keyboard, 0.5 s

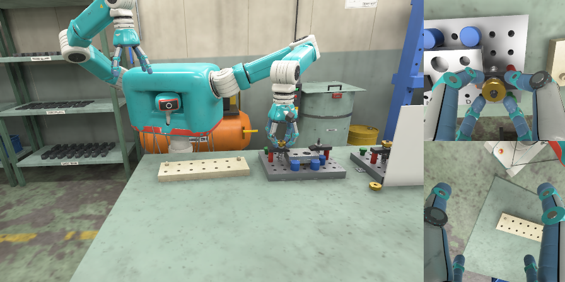R -271 75 863, 0 100 0, 93 0 -36, 126, tips 0 -73 123, 72 0 123, 0 72 123, -72 0 123. L 207 301 746, 0 100 0, -74 0 -68, 38, tips 0 26 123, 26 0 123, 0 -26 123, -26 0 123. Base. Camera 395, -1 36 93, 100 4 0

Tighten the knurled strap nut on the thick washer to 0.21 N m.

L> d1 q55 x1
